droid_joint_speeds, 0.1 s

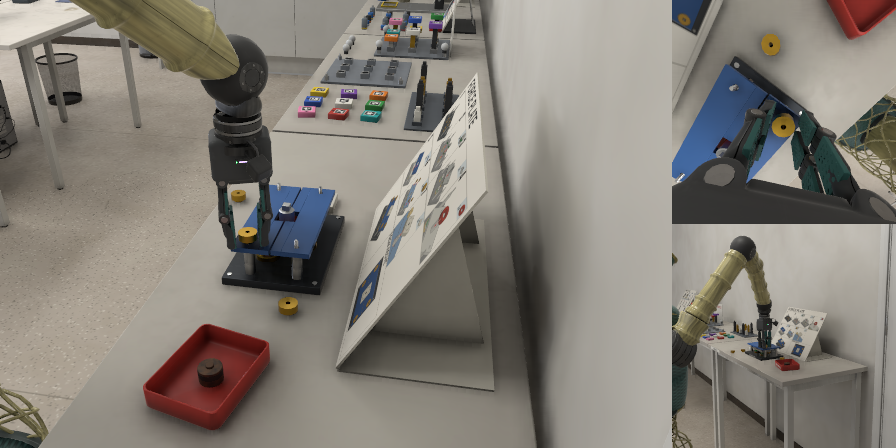R joints 145 5 30 104 153 50 121, 698 -2 909, 0 0 -100, -98 -18 0, 33. Torso joints 464. Base. Camera 822 -769 1358, 1 87 -50, 100 0 1

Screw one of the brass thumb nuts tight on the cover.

[-0.21, 0.34, 0.37, 0.03, -0.58, 0.22, -1.39, 0.71, 0.000, 0.000, 0.000, 0.00]
